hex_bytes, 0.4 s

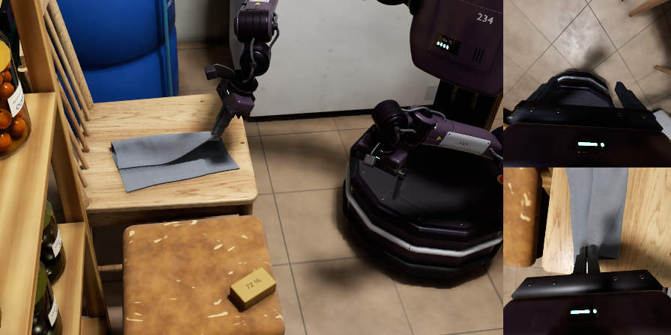R -45 1024 1186, -40 91 -14, -34 0 94, 2. L 344 1124 1111, 0 100 0, -80 0 60, 110. Camera 1586, 2 70 72, 100 -3 0

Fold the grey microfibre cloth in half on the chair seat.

7C87D57E9800800800FFB800800800800800800000
